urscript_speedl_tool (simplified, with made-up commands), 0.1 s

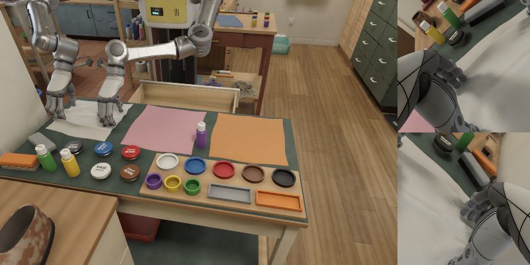R -508 556 826, -7 100 0, -16 -1 -99, 77, tips 11 3 134, 25 96 135, 7 96 135, -11 93 132. L -321 555 786, 6 100 -3, 26 1 97, 77, tips 11 -4 134, 25 -100 136, 6 -95 135, -12 -94 132. Base. Camera 1376, 0 63 78, 100 0 0

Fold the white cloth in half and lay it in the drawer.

right: speedl(in_tool([-0.006, 0.041, 0.003, -0.05, 0.01, -0.18]), a=5)
right: rq_move(91)
right: set_thumb([0.000, 0.012, 0.000])
right: set_index([0.000, -0.023, 0.000])
right: set_middle([0.000, -0.018, 0.000])
right: set_ring([0.000, -0.028, 0.000])
left: speedl(in_tool([0.002, -0.003, 0.000, -0.03, 0.00, -0.13]), a=5)
left: rq_move(86)
left: set_thumb([0.005, -0.020, 0.002])
left: set_index([0.000, 0.026, 0.001])
left: set_middle([0.000, 0.031, 0.000])
left: set_ring([0.000, 0.031, 0.000])
set_base([0.000, 0.000, 0.00])
